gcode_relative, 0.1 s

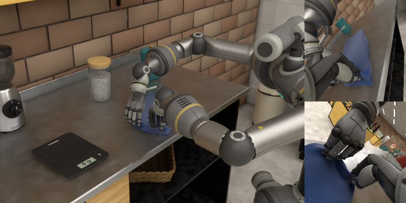R 765 -70 419, 8 9 -99, 21 97 10, 1, tips 14 26 105, 18 41 105, 3 40 106, -11 39 103, -24 40 92. L 677 -48 419, 1 -7 -100, -13 99 -7, 0, tips 11 -31 106, 18 -44 106, 6 -45 106, -11 -40 103, -23 -40 92. Camera 794 1092 1093, -6 -89 -45, -100 7 1

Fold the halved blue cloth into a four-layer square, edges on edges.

T1 G91 G1 X0.0 Y-0.1 Z0.0 A0.0 B0.0 C0.0 S0.0
T2 G91 G1 X0.0 Y0.6 Z-0.3 A0.0 B0.0 C0.0 S0.0
T2 M100 (thumb) -1.5 6.8 4.3
T2 M100 (index) 0.7 -5.3 3.1
T2 M100 (middle) -0.6 -4.3 1.2
T2 M100 (ring) -0.1 -3.7 1.2
T2 M100 (little) -1.0 -3.5 0.5
